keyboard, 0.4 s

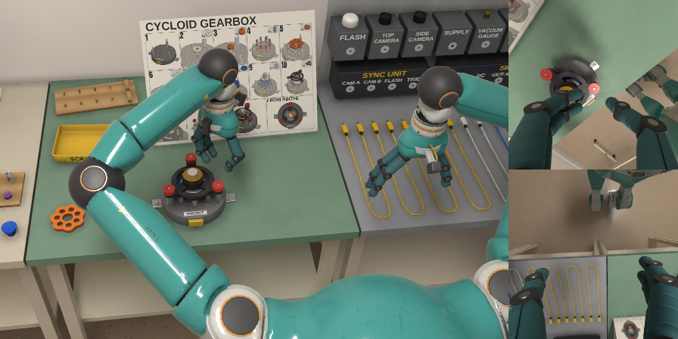R 332 875 815, 0 100 0, -99 0 -13, 126, tips 0 -75 146, 12 74 147, -12 74 147. L -40 924 915, 0 100 0, 79 0 -62, 33, tips 0 27 146, 12 -23 147, -12 -23 147. Base. Camera 1081, 3 72 69, 100 -4 0

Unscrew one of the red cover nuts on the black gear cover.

L> f10 e4 z2
